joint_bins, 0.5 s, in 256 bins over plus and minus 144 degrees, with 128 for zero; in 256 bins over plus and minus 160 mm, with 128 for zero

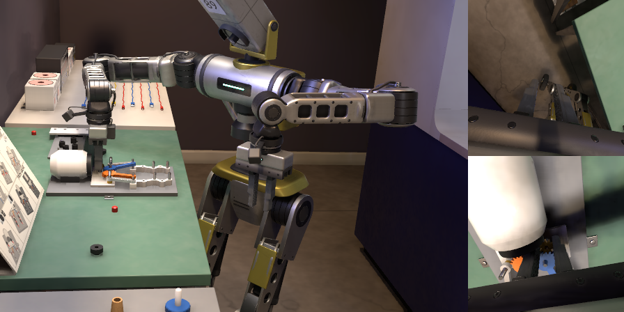R joints 73 67 -77 123 -97 91 -83, 359 -264 944, 0 0 -100, -67 -75 0, 21. L joints 121 67 -117 110 -78 89 48, 399 320 1032, 0 0 -100, 14 -99 0, 26. Torso joints 430. Base. Camera 1380 992 1547, -75 -57 -33, -63 78 7

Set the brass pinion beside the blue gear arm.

128 128 128 128 129 128 128 84 128 128 128 128 128 128 128 60 128 128 128 128
